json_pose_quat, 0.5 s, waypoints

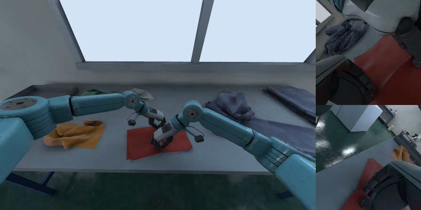R 443 -17 14, -1 5 -100, -17 98 5, 2, tips 16 41 121, 21 57 124, 4 60 124. L 552 3 12, 0 -4 -100, -17 98 -4, 0, tips 16 -47 118, 21 -53 122, 4 -57 122. Base. Head 0 40. Camera 198 0 467, 77 0 -64, 0 -100 0
{"right": {"position": [0.443, -0.017, 0.014], "rotation": [0.003, 0.084, -0.996, -0.024], "gripper": 0.002, "thumb": [0.016, 0.041, 0.121], "index": [0.021, 0.057, 0.124], "middle": [0.004, 0.060, 0.124]}, "left": {"position": [0.552, 0.003, 0.012], "rotation": [0.000, -0.087, 0.996, -0.021], "gripper": 0.000, "thumb": [0.016, -0.047, 0.118], "index": [0.021, -0.053, 0.122], "middle": [0.004, -0.057, 0.122]}, "base": [0.000, 0.000, 0.000], "head": [0.000, 0.699]}

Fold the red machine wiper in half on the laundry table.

{"right": {"position": [0.443, -0.017, 0.013], "rotation": [0.003, 0.084, -0.996, -0.023], "gripper": 0.001, "thumb": [0.017, 0.055, 0.116], "index": [0.020, 0.047, 0.121], "middle": [0.004, 0.053, 0.122]}, "left": {"position": [0.552, 0.003, 0.013], "gripper": 0.003, "thumb": [0.016, -0.041, 0.123], "index": [0.021, -0.057, 0.125], "middle": [0.004, -0.057, 0.124]}}
